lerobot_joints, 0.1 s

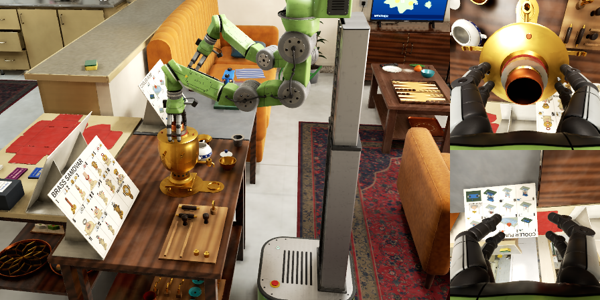R joints 30 -9 75 53 159 109 31, 607 -419 356, 52 -2 -86, 5 100 0, 76, tips 18 -46 147, 18 46 147, -18 46 147, -18 -46 147. L joints -11 2 64 44 52 -138 -23, 570 108 266, 0 0 -100, -6 100 0, 115, tips 18 66 147, 18 -65 147, -18 -65 147, -18 65 147. Torso joints 839. Base. Camera 107 1730 1111, 14 -86 -49, -99 -15 -2
{"right_j1.pos": 30.2, "right_j2.pos": -8.5, "right_j3.pos": 74.5, "right_j4.pos": 52.8, "right_j5.pos": 159.4, "right_j6.pos": 108.9, "right_j7.pos": 31.4, "right_grip.pos": 60, "right_thumb_x.pos": 18.3, "right_thumb_y.pos": -46.1, "right_thumb_z.pos": 146.6, "right_index_x.pos": 18.4, "right_index_y.pos": 45.9, "right_index_z.pos": 146.6, "right_middle_x.pos": -18.4, "right_middle_y.pos": 46.1, "right_middle_z.pos": 146.8, "right_ring_x.pos": -18.4, "right_ring_y.pos": -46.1, "right_ring_z.pos": 146.9, "left_j1.pos": -10.8, "left_j2.pos": 1.6, "left_j3.pos": 63.8, "left_j4.pos": 43.7, "left_j5.pos": 52.4, "left_j6.pos": -138.3, "left_j7.pos": -23.2, "left_grip.pos": 91, "left_thumb_x.pos": 18.5, "left_thumb_y.pos": 65.7, "left_thumb_z.pos": 146.5, "left_index_x.pos": 18.4, "left_index_y.pos": -64.9, "left_index_z.pos": 147.0, "left_middle_x.pos": -18.4, "left_middle_y.pos": -64.9, "left_middle_z.pos": 146.8, "left_ring_x.pos": -18.4, "left_ring_y.pos": 64.9, "left_ring_z.pos": 147.0, "t1.pos": 838.9, "forward.pos": 0.0, "left.pos": 0.0, "turn_left.pos": 0.0}

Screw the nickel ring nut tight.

{"right_j1.pos": 30.2, "right_j2.pos": -8.5, "right_j3.pos": 74.5, "right_j4.pos": 52.8, "right_j5.pos": 159.4, "right_j6.pos": 108.9, "right_j7.pos": 31.5, "right_grip.pos": 60, "right_thumb_x.pos": 18.3, "right_thumb_y.pos": -46.1, "right_thumb_z.pos": 146.6, "right_index_x.pos": 18.4, "right_index_y.pos": 46.2, "right_index_z.pos": 146.6, "right_middle_x.pos": -18.4, "right_middle_y.pos": 46.9, "right_middle_z.pos": 146.7, "right_ring_x.pos": -18.4, "right_ring_y.pos": -46.6, "right_ring_z.pos": 146.8, "left_j1.pos": -10.8, "left_j2.pos": 1.4, "left_j3.pos": 64.6, "left_j4.pos": 42.9, "left_j5.pos": 52.2, "left_j6.pos": -138.0, "left_j7.pos": -19.9, "left_grip.pos": 91, "left_thumb_x.pos": 18.5, "left_thumb_y.pos": 65.8, "left_thumb_z.pos": 146.4, "left_index_x.pos": 18.4, "left_index_y.pos": -65.2, "left_index_z.pos": 146.9, "left_middle_x.pos": -18.4, "left_middle_y.pos": -65.3, "left_middle_z.pos": 146.7, "left_ring_x.pos": -18.4, "left_ring_y.pos": 65.3, "left_ring_z.pos": 146.9, "t1.pos": 838.9, "forward.pos": 0.0, "left.pos": 0.2, "turn_left.pos": 0.0}
